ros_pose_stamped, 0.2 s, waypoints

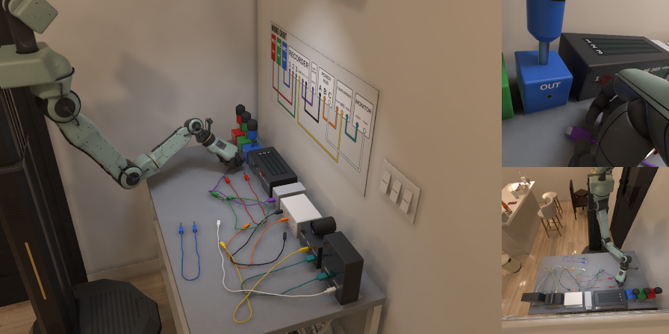R 720 172 815, 26 23 -94, 71 -70 2, 14, tips 22 33 129, 23 80 131, 8 52 90, -14 48 80. Base. Camera 241 -1566 1894, 26 81 -52, 95 -32 -1
pose: {position: {x: 0.7200, y: 0.1717, z: 0.8150}, orientation: {x: -0.908, y: -0.380, z: -0.166, w: 0.056}}
gripper: {position: 0.0138}
thumb: {thumb_x: 0.0225, thumb_y: 0.0333, thumb_z: 0.1290}
index: {index_x: 0.0233, index_y: 0.0800, index_z: 0.1305}
middle: {middle_x: 0.0078, middle_y: 0.0524, middle_z: 0.0896}
ring: {ring_x: -0.0136, ring_y: 0.0484, ring_z: 0.0796}
base: {forward: 0.0000, left: 0.0000, turn_left: 0.000}

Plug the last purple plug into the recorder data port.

pose: {position: {x: 0.7223, y: 0.1721, z: 0.8109}, orientation: {x: -0.908, y: -0.380, z: -0.166, w: 0.056}}
gripper: {position: 0.0143}
thumb: {thumb_x: 0.0225, thumb_y: 0.0332, thumb_z: 0.1291}
index: {index_x: 0.0229, index_y: 0.0796, index_z: 0.1310}
middle: {middle_x: 0.0078, middle_y: 0.0525, middle_z: 0.0892}
ring: {ring_x: -0.0136, ring_y: 0.0484, ring_z: 0.0797}
base: {forward: 0.0000, left: 0.0000, turn_left: -0.001}
